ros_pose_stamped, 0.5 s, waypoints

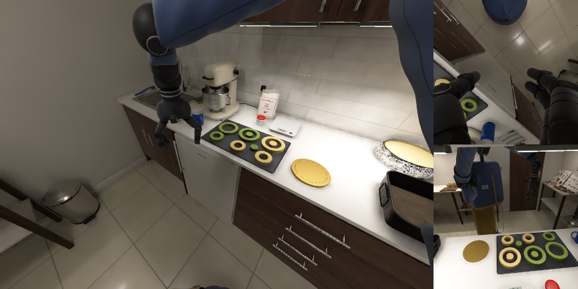R 564 207 201, 0 0 -100, -27 96 0, 95, tips 0 -64 177, 15 53 178, -15 53 178. Camera 141 9 556, 76 10 -64, 13 -99 0
pose: {position: {x: 0.5639, y: 0.2069, z: 0.2006}, orientation: {x: 0.137, y: -0.991, z: -0.001, w: 0.002}}
gripper: {position: 0.0948}
thumb: {thumb_x: 0.0000, thumb_y: -0.0644, thumb_z: 0.1767}
index: {index_x: 0.0152, index_y: 0.0529, index_z: 0.1780}
middle: {middle_x: -0.0152, middle_y: 0.0529, middle_z: 0.1780}

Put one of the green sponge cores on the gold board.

pose: {position: {x: 0.6301, y: 0.1070, z: 0.1621}, orientation: {x: 0.232, y: -0.973, z: 0.001, w: 0.000}}
gripper: {position: 0.0622}
thumb: {thumb_x: 0.0000, thumb_y: -0.0451, thumb_z: 0.1767}
index: {index_x: 0.0152, index_y: 0.0376, index_z: 0.1780}
middle: {middle_x: -0.0152, middle_y: 0.0376, middle_z: 0.1780}
